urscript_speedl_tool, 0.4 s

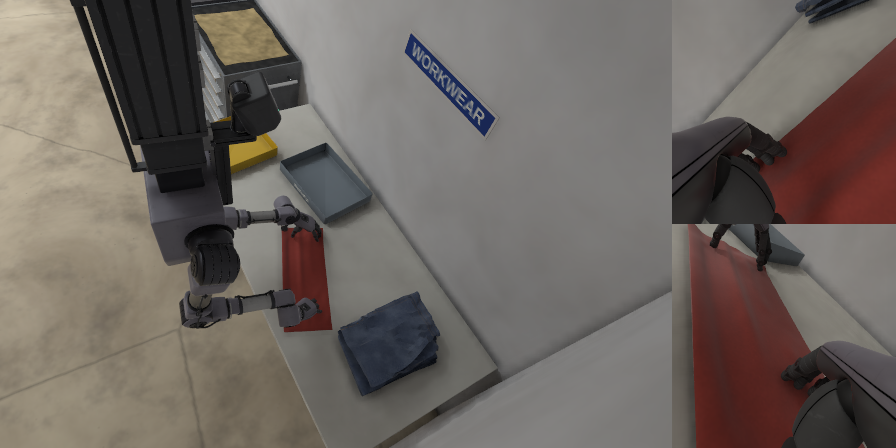R 110 1601 663, 1 100 1, 64 -2 77, 96, tips 16 -8 123, 26 105 125, 5 106 125, -16 106 122, -40 103 103. L 109 1601 1035, 2 100 0, -100 2 1, 96, tips 15 8 123, 26 -105 125, 5 -107 125, -16 -107 122, -40 -102 103. Base. Camera 2415, 13 81 57, 99 -16 0

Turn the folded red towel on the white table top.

speedl(in_tool([0.000, 0.000, 0.000, 0.00, 0.00, 0.00]), a=5) # right
rq_move(0) # right
set_thumb([0.000, 0.000, 0.000]) # right
set_index([0.000, 0.000, 0.000]) # right
set_middle([0.000, 0.000, 0.000]) # right
set_ring([0.000, 0.000, 0.000]) # right
set_little([0.000, 0.000, 0.000]) # right
speedl(in_tool([0.000, 0.000, 0.000, 0.00, 0.00, 0.00]), a=5) # left
rq_move(0) # left
set_thumb([0.003, 0.002, 0.000]) # left
set_index([0.000, 0.000, 0.000]) # left
set_middle([0.000, 0.003, -0.001]) # left
set_ring([0.000, 0.000, 0.000]) # left
set_little([0.000, 0.000, 0.000]) # left
set_base([0.000, 0.028, -0.081])
